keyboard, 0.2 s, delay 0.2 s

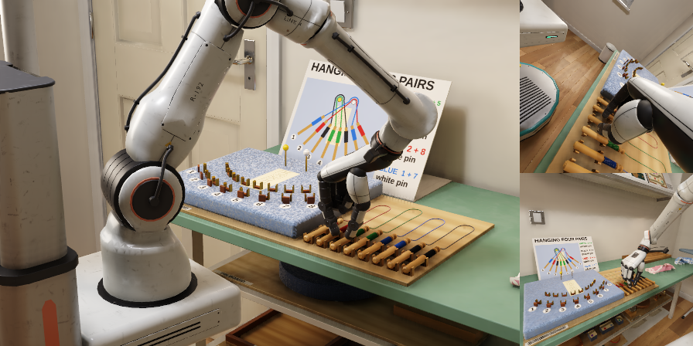R 165 664 1561, 0 100 -1, -76 0 64, 3, tips 21 49 176, 22 85 178, 9 62 105, -14 57 94, -31 55 85. Camera 713, 0 33 94, 100 0 0

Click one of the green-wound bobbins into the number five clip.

> d1 f3 x1
